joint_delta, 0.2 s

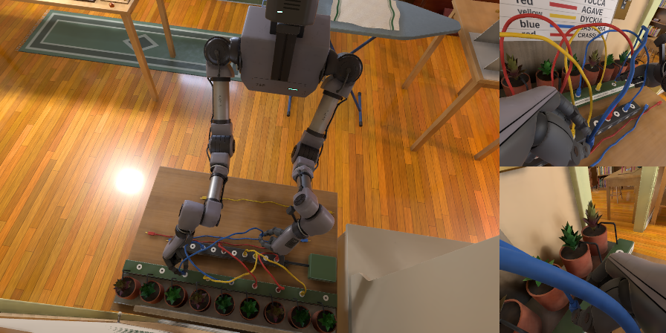R joints 38 -7 64 -23 -61 93, 737 -237 87, 56 40 -72, 35 -91 -23, 0, tips 15 36 124, 21 56 125, 5 45 63, -12 43 56, -28 40 50. L joints 36 -13 88 27 -98 19, 591 27 147, -33 -61 -72, -94 26 21, 0, tips 10 -39 123, 21 -57 125, 5 -45 63, -12 -43 56, -28 -40 51. Torso joints 458. Base. Camera 882 -15 1158, -48 -4 -87, -15 99 3

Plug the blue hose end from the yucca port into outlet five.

R498500492497510505501t506522491i498479490r500500500l500500500 L500500500500500500501t508480492i498521490m500500500r500500500l500500500
